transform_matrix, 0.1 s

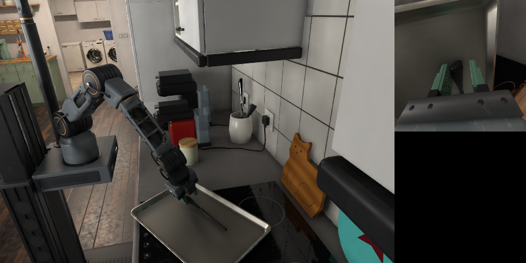R 467 -310 34, 24 26 -93, 79 50 34, 36. Camera 399 -1062 619, 14 90 -41, 98 -18 -6
matrix: -0.561 0.793 0.238 0.467 0.823 0.503 0.263 -0.310 0.089 0.344 -0.935 0.034; gripper: 0.036

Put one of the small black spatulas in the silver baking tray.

stay
